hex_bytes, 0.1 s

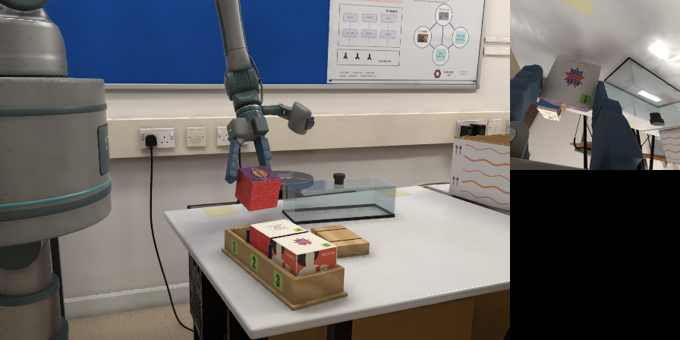R 26 221 1006, 24 86 -44, 88 -1 47, 77. Camera 318, 0 20 98, 100 0 0

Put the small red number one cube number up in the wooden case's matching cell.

7717C67D58088DB808731
